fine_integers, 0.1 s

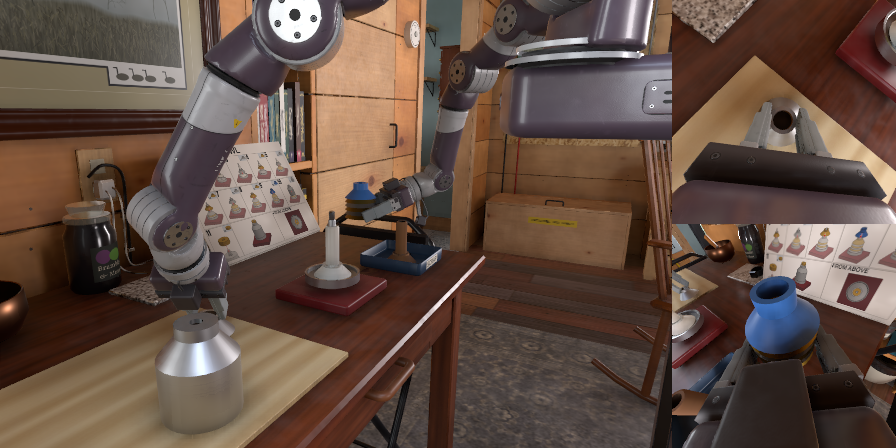R 547 -263 861, 66 65 -37, 71 -71 0, 79. L 533 284 809, 31 -53 -79, -87 -50 0, 35. Base. Camera 12 752 1103, 50 -83 -23, -86 -52 -1
54700,-26332,86054,-21260,-8769,-14346,7900,53262,28376,80860,23343,-13497,8042,3527,0,0,0

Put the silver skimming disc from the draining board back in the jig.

54682,-26330,86114,-21242,-8757,-14362,6800,53257,28260,82703,23339,-13496,8075,2522,7,-5,-3
